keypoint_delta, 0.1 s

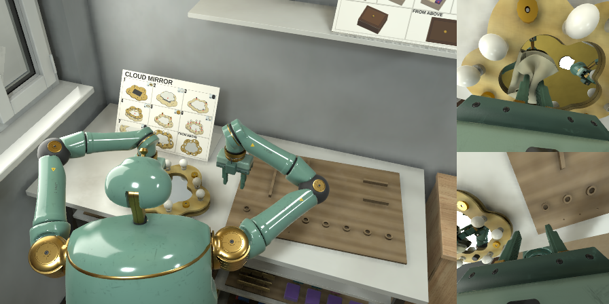R 41 1021 1045, 0 100 0, 94 0 -35, 50. L -257 1120 1129, 0 100 0, 98 0 -18, 14. Base. Camera 1163, 1 65 76, 100 -2 0

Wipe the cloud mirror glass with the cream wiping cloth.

R500500500500500501500500501 L508503491494499499503499498 B500500500
